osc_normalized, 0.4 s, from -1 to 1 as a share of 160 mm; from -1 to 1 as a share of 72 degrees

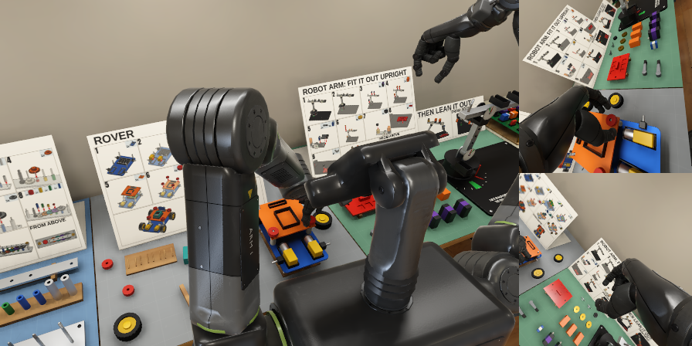R 462 -349 409, 0 0 -100, 91 42 0, 17, tips 15 24 124, 15 69 126, 7 44 74, -10 40 66, -21 40 59. L 388 -58 114, 0 0 -100, -68 73 0, 39, tips 15 -20 125, 24 -73 125, 6 -74 126, -10 -40 66, -21 -39 60. Base. Camera -156 249 758, 73 -23 -64, -30 -95 0

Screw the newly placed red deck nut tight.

[-0.003, -0.004, 0.000, 0.000, 0.000, 0.000, 0.63, 0.000, 0.000, 0.000, 0.000, 0.000, 0.000, 0.000, 0.000, 0.000, 0.000, 0.000, 0.000, 0.000, 0.000, 0.000, 0.001, -0.007, -0.004, -0.002, 0.000, 0.103, 0.19, 0.000, 0.000, 0.000, 0.000, 0.000, 0.000, 0.000, 0.000, 0.000, 0.000, 0.000, 0.000, 0.000, 0.000, 0.000, 0.000, 0.000, 0.000]
